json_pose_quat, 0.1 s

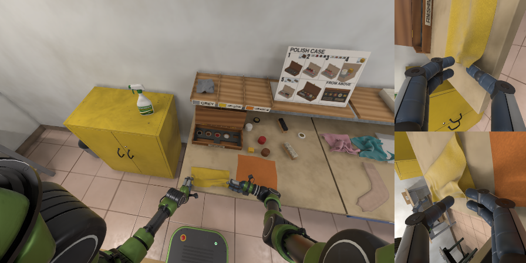R 444 -146 838, 24 73 -64, -20 -61 -77, 19, tips 0 -19 145, 12 17 146, -12 17 146. L 424 100 836, 82 -17 -55, -57 -9 -82, 19, tips 0 19 146, 12 -17 146, -12 -18 147. Base. Camera 106 10 1811, 59 9 -80, 14 -99 0
{"right": {"position": [0.444, -0.146, 0.838], "rotation": [0.418, -0.895, 0.143, -0.066], "gripper": 0.019, "thumb": [0.000, -0.019, 0.145], "index": [0.012, 0.017, 0.146], "middle": [-0.012, 0.017, 0.146]}, "left": {"position": [0.424, 0.100, 0.836], "rotation": [0.260, -0.621, 0.622, -0.399], "gripper": 0.019, "thumb": [0.000, 0.019, 0.146], "index": [0.012, -0.017, 0.146], "middle": [-0.012, -0.018, 0.147]}, "base": [0.000, 0.000, 0.000]}

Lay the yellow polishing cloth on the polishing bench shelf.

{"right": {"position": [0.429, -0.168, 0.849], "rotation": [0.410, -0.898, 0.142, -0.068], "middle": [-0.012, 0.018, 0.146]}, "left": {"position": [0.398, 0.107, 0.841], "rotation": [0.257, -0.623, 0.623, -0.396]}}
